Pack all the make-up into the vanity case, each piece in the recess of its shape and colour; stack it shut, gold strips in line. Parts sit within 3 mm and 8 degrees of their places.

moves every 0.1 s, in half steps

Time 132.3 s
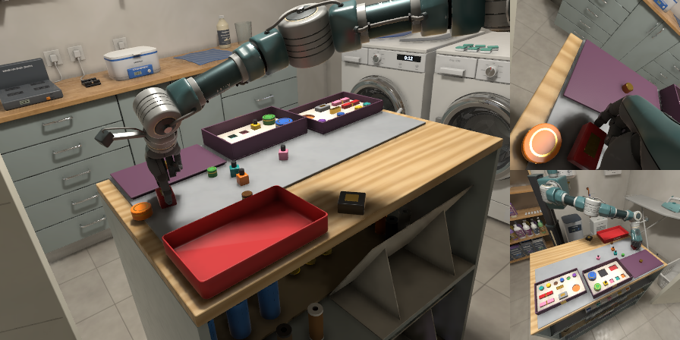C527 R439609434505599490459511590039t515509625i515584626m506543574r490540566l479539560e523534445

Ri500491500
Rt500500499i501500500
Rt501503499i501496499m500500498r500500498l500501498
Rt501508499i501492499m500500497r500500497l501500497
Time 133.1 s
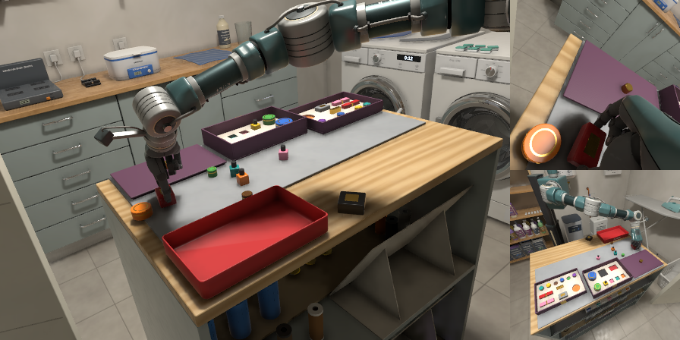C527 R439607434505599490459511590033t515514624i515580625m506544569r490540561l479539555e523533445

R509460506498508501500m500500497r500500497l500500498
R515450516500514500500m500500497l500500498
R525448531500524500500t501512499m500500497r500501497l500501498
R535454544500532500500
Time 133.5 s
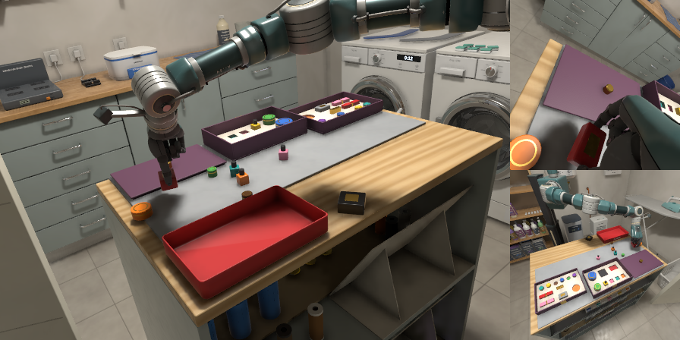C527 R442598439503599489471512595033t515514624i515580625m506544566r491540558l479540553e524529450

R541460557500538500500m500500497l500501498
R544466560500538500500m500501498r499501499
R545472562500538500500
R546476561500538500500
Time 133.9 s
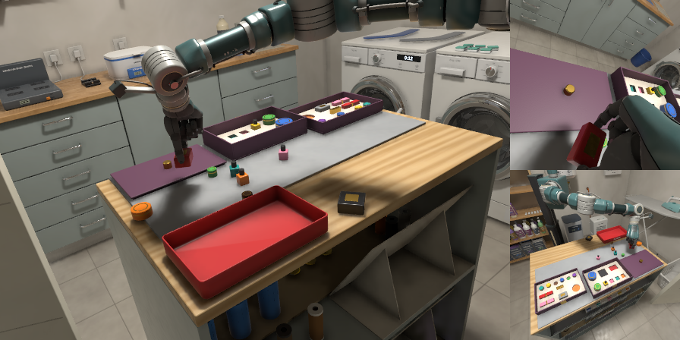C527 R450592452500599488497512599033t515514624i515580625m506544563r490541557l479541551e528525460

R545478562500540500500m500501499r500501499l500501499
R545482562502540499500
R545488562501538497500
R545492562500538500500
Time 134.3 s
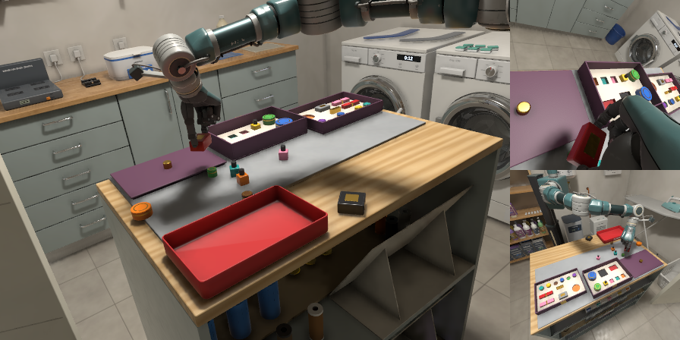C527 R458589465497599489525511596034t515514624i515580625m506545563r490542556l478542551e532523468

R545494562500538500500
R546496561500540500500
R546500561500540500500
R545504562500538500500
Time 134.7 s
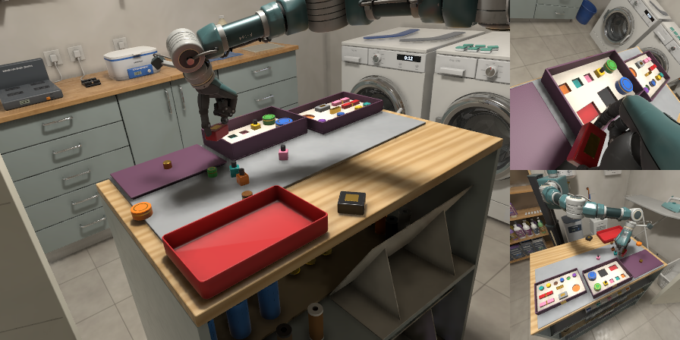C527 R467589478494599490550512586034t515514624i515580625m506545563r490542556l478542551e537523475

R546508563501538497500
R545512562502538499500
R541518557500536500500
R537526550500534500500
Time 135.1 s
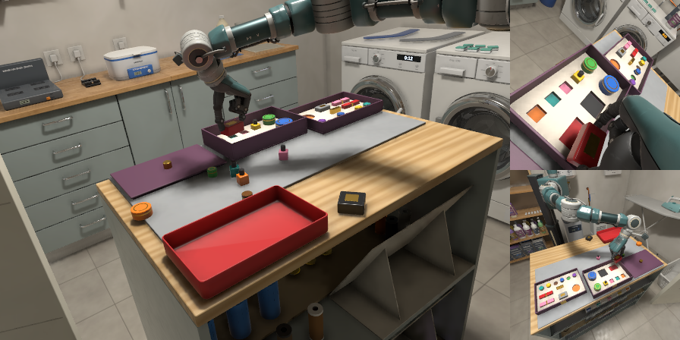C527 R475592491492599492571511569034t515514624i515580625m506545563r490542556l478542551e542525481

R528536536500528500500
R520540523502520499500
R511534510502512499500
R506524501
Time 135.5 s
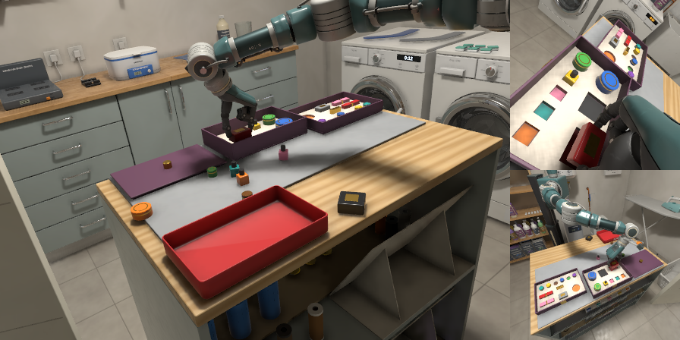C527 R478600496492599494580510559034t515514624i515580625m506545562r490542556l478542551e542529481

R503512498
hold
Rt502512499i500488499r500501499
hold
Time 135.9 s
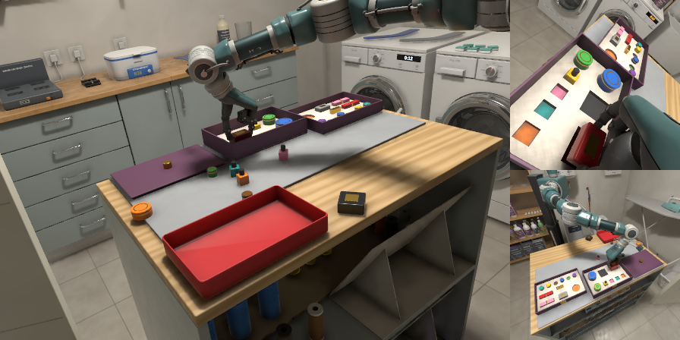C527 R478601496492599494580510559034t516514624i515581625m506545562r490542556l478542551e542530481

R503498498498500501500
R503502498496500500500
R502506499493500500500
R502508499492500498500
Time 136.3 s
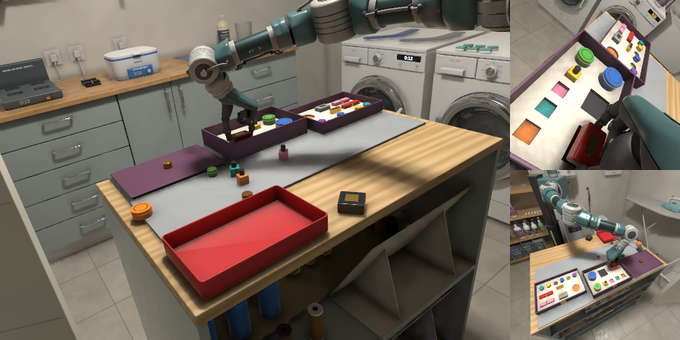C527 R478602496492599490580512559033t516514624i514581625m506545562r490543555l478542550e542531480

R502510499492500498500
R502508499
R502506499498500501500
R504502502t500511499
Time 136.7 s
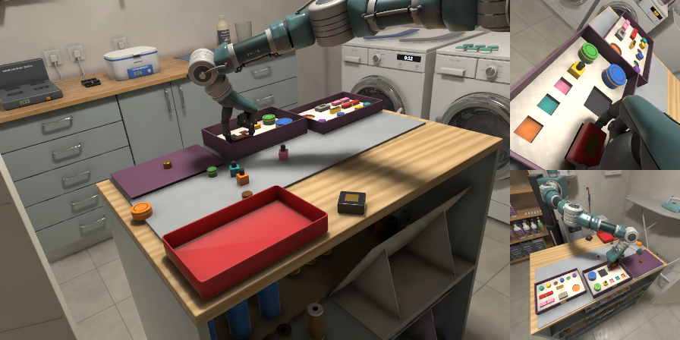C527 R477604496493599487580514559033t516514624i514581625m506545563r490543555l478542550e541532479

R505500504
R506500501506500501500
R505500497510500501500
R503502493510500501500
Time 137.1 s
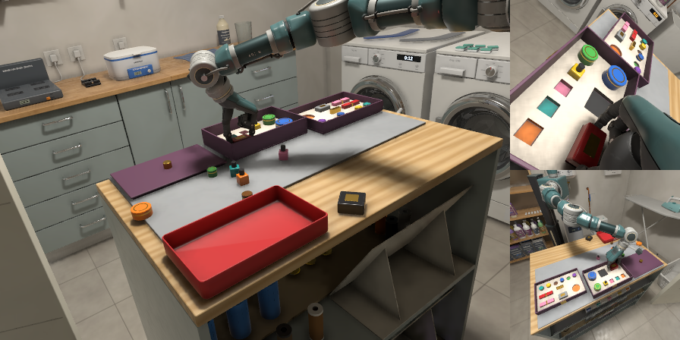C527 R478605496492599491580512559034t516514625i514580626m506545562r490543555l478542550e542532480

R503502493509500499500t500512499
R503502493
R502502496
hold
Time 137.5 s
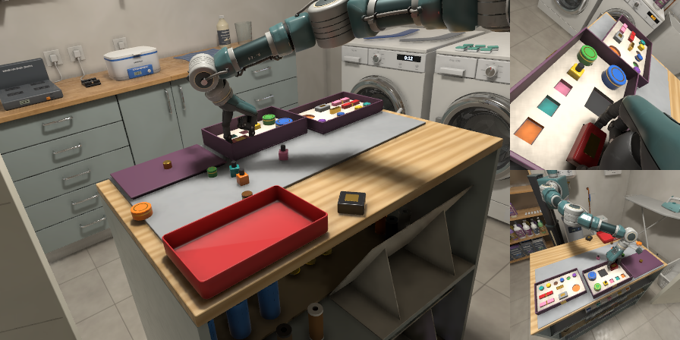C527 R478606496493600494580510560034t516514625i514580626m506545562r490543555l478542550e541532479

hold
hold
R504500495t500506499i501494499
Rt501500500i500499500
R503500498t500499500i500501500
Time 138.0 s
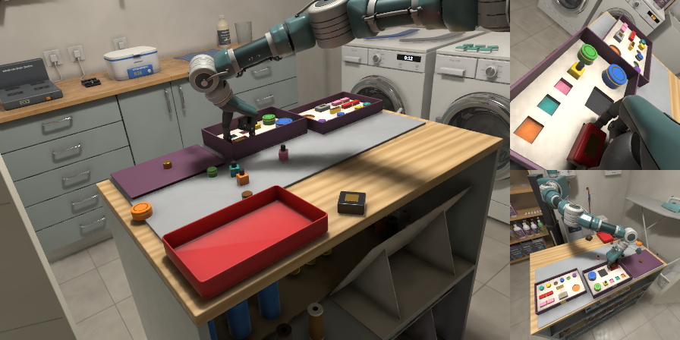C527 R478606496493600494580510560035t516513625i515581625m506545562r490543555l478542550e541533479

R504496500t500498500i500502500
R504488500t500498500i500502500
R503476498t500497500i500503500
R501456494500496500500t500497500i500502500m500499502r500499502l500499501
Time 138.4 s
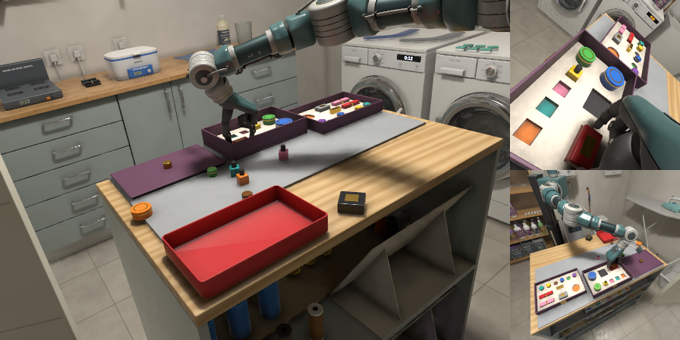C527 R478604496493600494580510560039t516511625i514584625m506545562r490543555l478542550e541532479

R498442489500490500500m500498506r500499504l501498505
R488440474500480500500m500498507r500498507l500499504
R476450459502468499500t499500500m500499507l501498504
R465464446502462499500m500500506l500499504
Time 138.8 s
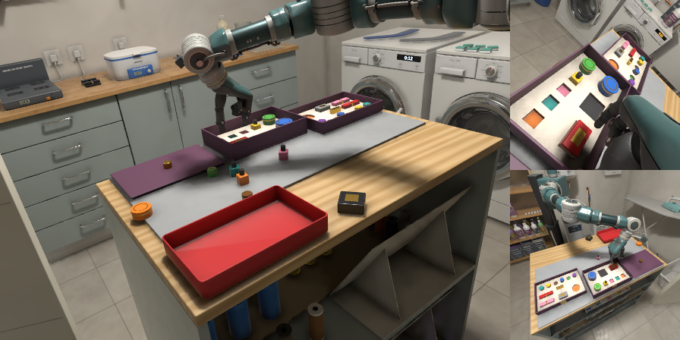C527 R474592490494600493568509572040t515509625i514585625m506543571r490540562l479539555e542526480

R462476441502460499500r500500502l500499504
R462484441502460499500r500500502l500501503
R464488440503460498500r500500502l501500502
R464492440502460499500m500500501r500500502
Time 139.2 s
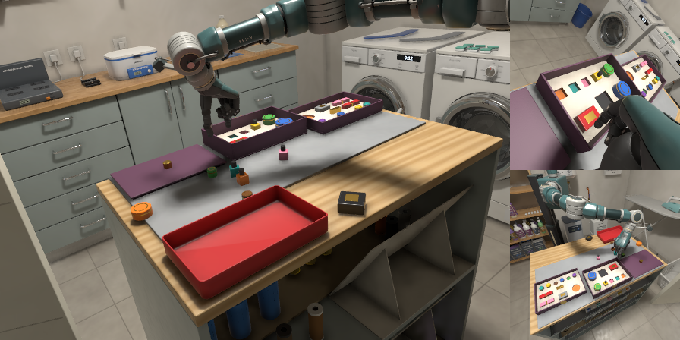C527 R466590478497600493545507589040t515509625i515585625m506543574r490540565l479539559e537524475

R463494438503460501500
R463498438503460501500
R461500440503460501500
R461502440502460499500
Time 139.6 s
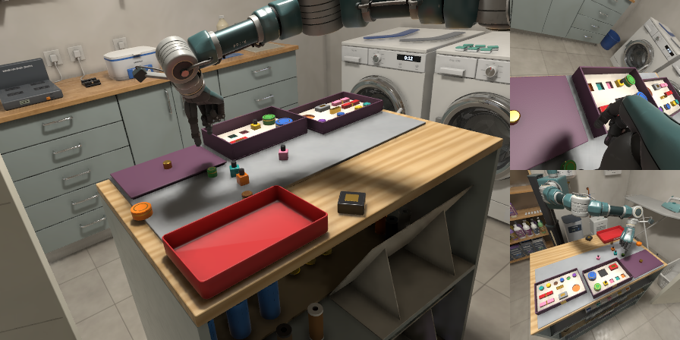C527 R458590466499600494518506598040t515509625i515585625m506543574r490540566l479539560e533524469

R464502440503462501500
R464504440503462501500
R464506440503460501500
R463508438503460501500
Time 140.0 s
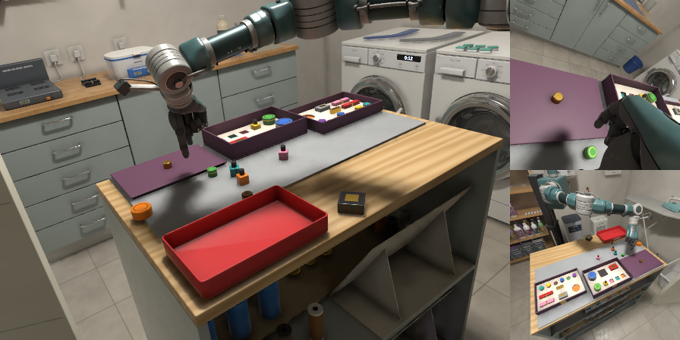C527 R450591454501600496490504599040t515509625i515585625m506543574r490540566l479539560e529524462

R464508440501460502500
R464508440501460502500
R462508441501460502500
R463510438503460501500
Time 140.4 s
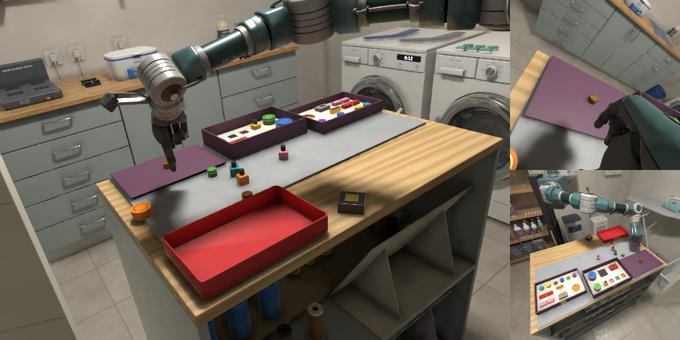C527 R442593442502600497462503593040t515509625i515585625m506543574r490540566l479539560e526525456

R464512440504460502500
R464514440502460503500
R465516442501460502500
R467516445501462502500
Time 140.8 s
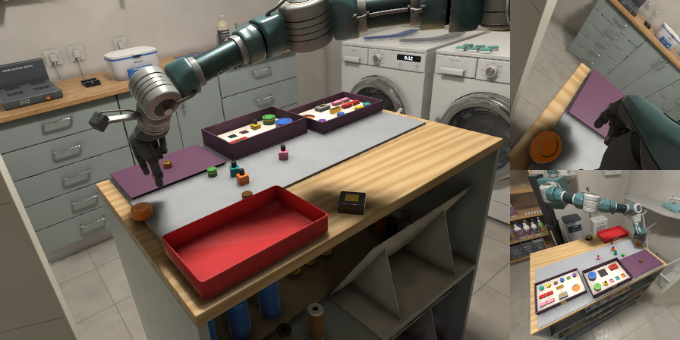C527 R434597430502600499438502578040t515509625i515585625m506543574r490540566l479539560e523527448

R469516449502466503500
R475518457502472503500
R483520466501476502500
R491522482
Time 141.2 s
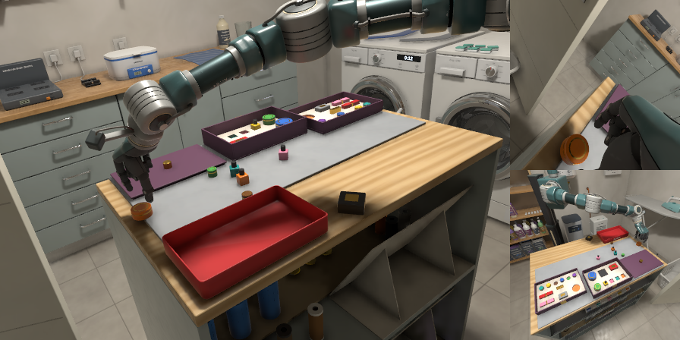C527 R429601422501600500424500565040t515509625i515585625m506543574r490540566l479539560e522530442

R498520494
hold
R503502498
R503498498498498501500
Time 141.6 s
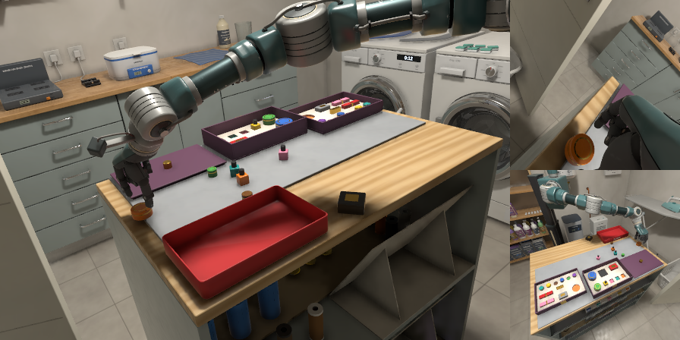C527 R429603421500600500424500565040t515509625i515585625m506543574r490540566l479539560e522532441

hold
R504498500500500500500
hold
hold
R503502498t500502500i500497500
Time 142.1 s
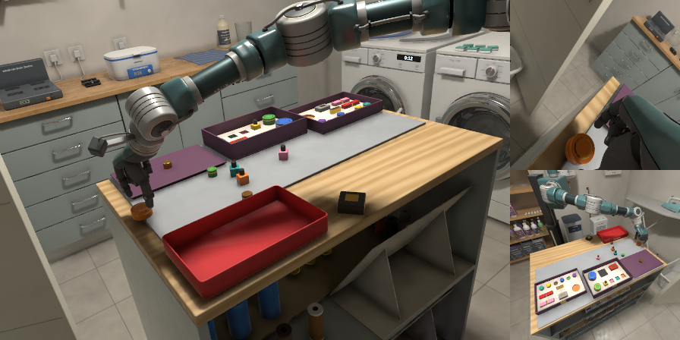C527 R429603421500600500423500564040t515509625i515585625m506543574r490540566l479539560e522532441

R503508498i501498500
R503516498t501506500i501493500m500500498r500500499l500501499
R502520499t500502500i500499500m500501500r500500501l500501500
R503520498t500503500i500496500r499500500
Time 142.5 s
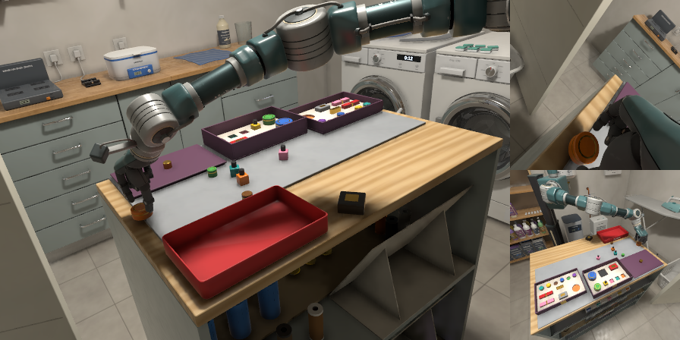C527 R429607421500600500423500564034t515513625i515580625m506544574r490540566l479539559e522534440

R503516498t500499500i500502500m500500501r500500501l500500501
R504510500
R504506500i500502500
hold
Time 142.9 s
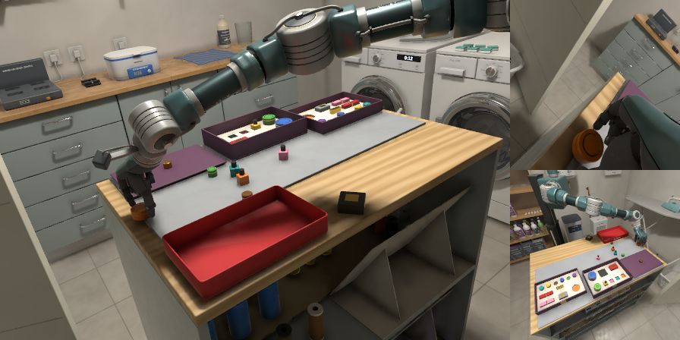C527 R429610421500600500423500564035t515512625i515581625m506544574r490540566l479539560e522536439

hold
R503498498
hold
Rt500503500i500497500
Rt500508500i500492500
Rt500502500i500498500
Rt500506499i500494499m500500499r500500499l500500499
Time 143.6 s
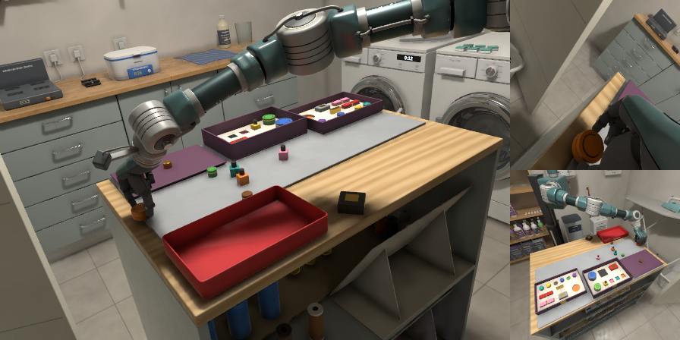C527 R429610421500600500423500564028t515517625i515577626m506543574r490540566l479539560e522536439

Rt501511498i501490498m500500497r500500497l500500497
Rt501513498i501488498l501500497
Rm500500497r500500497
Ri501490499m500500497r500500497l501501498
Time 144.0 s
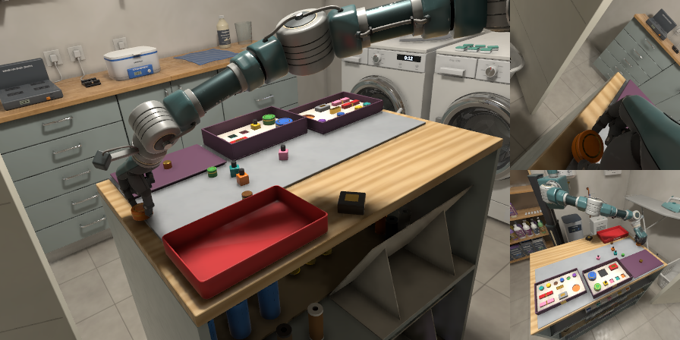C527 R429610421500600500423500564023t516520624i515574625m506544571r490540563l479539557e522536439

Ri501489499m500500497l500500498
R503488498m500500497r500500497l500500498
R506478501t500511498m500500497r500500497l500500498
R513466513
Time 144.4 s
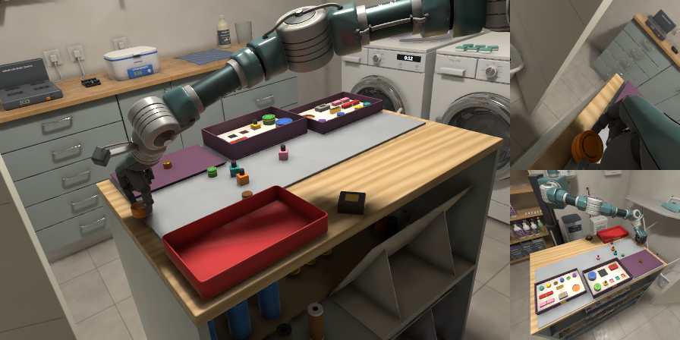C527 R429607422500600500423500564023t515520624i515573626m506544567r491540559l479540554e522535440

R526460526500498500500i501490498m500500497r500501497l500501498
R546462549
R562470570500496500500
R572478582m500501498r499501499l500501498
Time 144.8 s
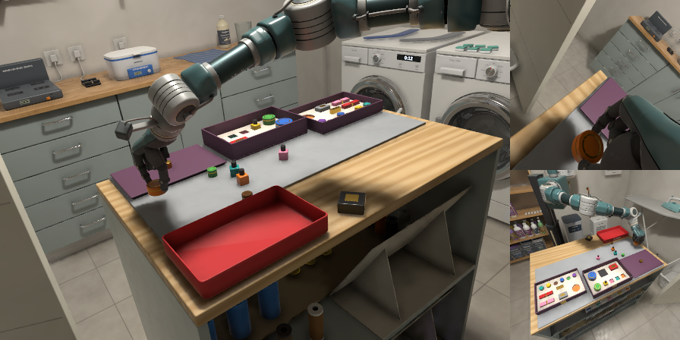C527 R438600433500600500422500563023t515520624i515573625m506544564r491541557l479541552e526528457

R576480584499496498500
R576480584499496498500
R576482584500496500500r500501499e569478591
R576484584500496500500
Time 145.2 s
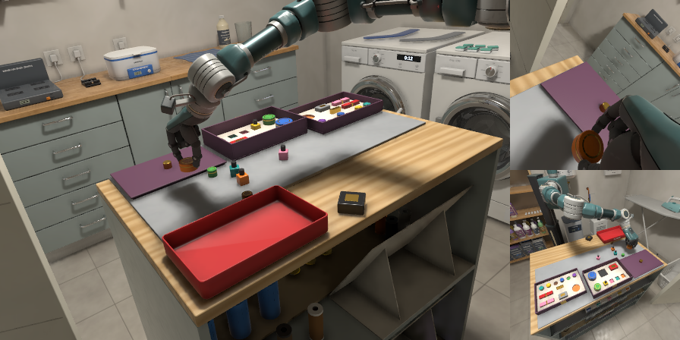C527 R453596451499600500420500561024t515520624i515573625m506545563r490542556l478542551e540523478

R578486583
R577486586501498497500
R577486586501496497500
R576486584
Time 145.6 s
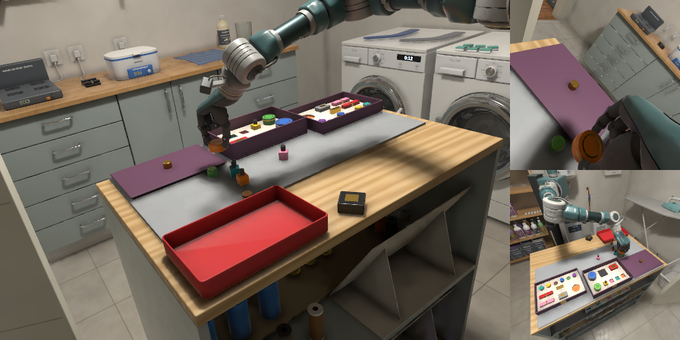C527 R468594469500600500419500559024t515520624i515573625m506545563r490542556l478542551e557521493

R576488584500498500500
R576488584500498500500
R577488586
R577488586500498500500
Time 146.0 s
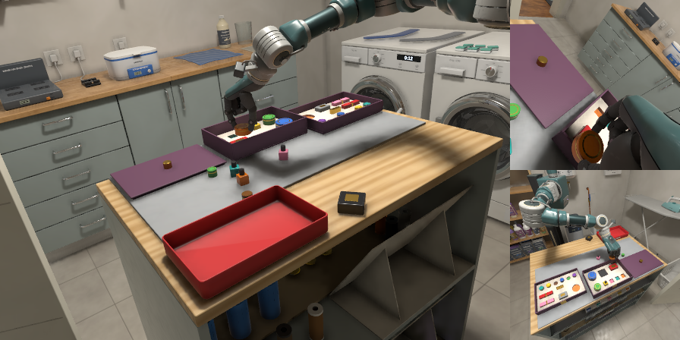C527 R483591488500600500418500558024t515520624i515573625m506545563r490542556l478542551e577522503

R577490586499498498500
R576490584499498498500
R576490584500498500500
R577492586500498500500e595518503
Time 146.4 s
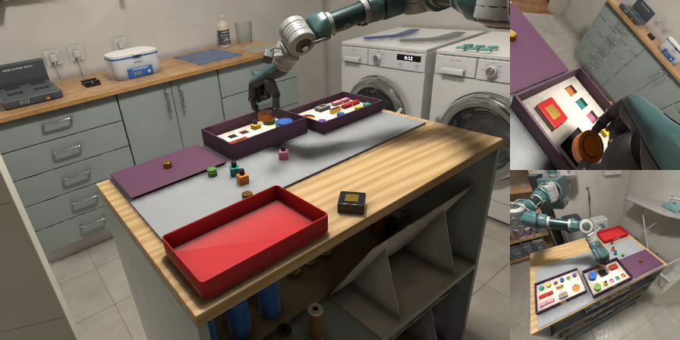C527 R498589506500600500417500556024t515520624i515573625m506545563r490542556l478542551e598524508

R577494586
R576498584500498500500
R576502584
R576508584e567510490
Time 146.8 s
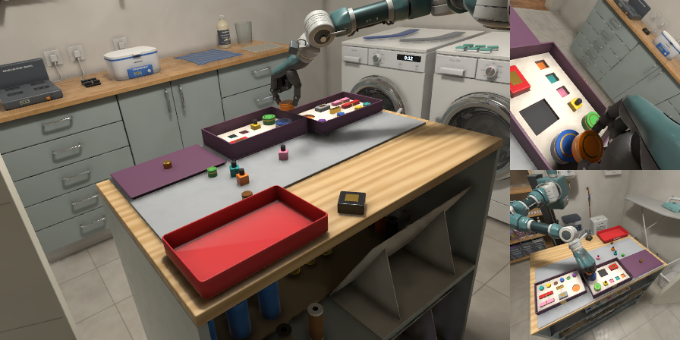C527 R513589524500600500417500555024t515520624i515573625m506545563r490542556l478542551e615527507

R575514583e557512489
R569526577500498500500e546510490
R558540565
R540548543
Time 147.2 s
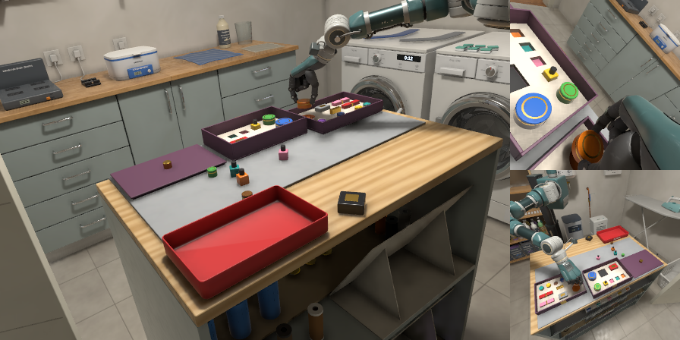C527 R526596539500600499416500555024t515520624i515573625m506545563r490542556l478542551e625529505

R524552523
R510540508
R502528499
hold
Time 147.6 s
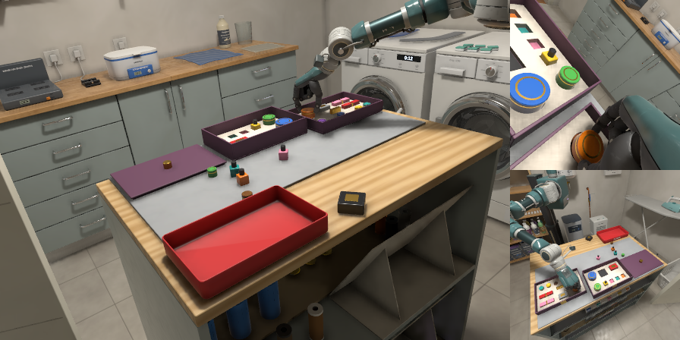C527 R528604542500600500416500555024t515520624i515573625m506545563r490542556l478542551e625528505

R501504497
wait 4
R500498496
R497498495
hold
